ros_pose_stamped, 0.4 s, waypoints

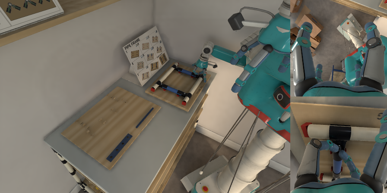R -41 -598 855, 3 -6 -100, 98 -21 4, 6, tips 0 -10 111, 95 0 109, 0 10 111, -94 0 110. L 417 -17 1390, 0 0 -100, 0 -100 0, 126, tips 0 73 123, 73 0 123, 0 -73 123, -73 0 123. Base. Camera 770 129 1616, -33 -64 -70, -89 45 0
right_pose: {position: {x: -0.0411, y: -0.5980, z: 0.8554}, orientation: {x: 0.778, y: 0.628, z: -0.007, w: 0.034}}
right_gripper: {position: 0.0061}
right_thumb: {thumb_x: 0.0000, thumb_y: -0.0095, thumb_z: 0.1109}
right_index: {index_x: 0.0947, index_y: 0.0000, index_z: 0.1094}
right_middle: {middle_x: 0.0000, middle_y: 0.0100, middle_z: 0.1112}
right_ring: {ring_x: -0.0943, ring_y: 0.0000, ring_z: 0.1096}
left_pose: {position: {x: 0.4170, y: -0.0174, z: 1.3905}, orientation: {x: -1.000, y: 0.000, z: 0.002, w: 0.001}}
left_gripper: {position: 0.1261}
left_thumb: {thumb_x: 0.0000, thumb_y: 0.0727, thumb_z: 0.1231}
left_index: {index_x: 0.0728, index_y: 0.0000, index_z: 0.1231}
left_middle: {middle_x: 0.0000, middle_y: -0.0728, middle_z: 0.1231}
left_ring: {ring_x: -0.0728, ring_y: 0.0000, ring_z: 0.1231}
base: {forward: 0.0000, left: 0.0000, turn_left: 0.000}

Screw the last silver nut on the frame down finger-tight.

right_pose: {position: {x: -0.0410, y: -0.5984, z: 0.8580}, orientation: {x: 0.412, y: 0.911, z: -0.020, w: 0.028}}
right_gripper: {position: 0.0150}
right_thumb: {thumb_x: 0.0000, thumb_y: -0.0145, thumb_z: 0.1109}
right_index: {index_x: 0.0957, index_y: 0.0000, index_z: 0.1094}
right_middle: {middle_x: 0.0000, middle_y: 0.0136, middle_z: 0.1114}
right_ring: {ring_x: -0.0957, ring_y: 0.0000, ring_z: 0.1085}
left_pose: {position: {x: 0.4169, y: -0.0176, z: 1.3905}, orientation: {x: -1.000, y: 0.000, z: 0.002, w: 0.001}}
base: {forward: 0.0000, left: -0.0001, turn_left: 0.000}
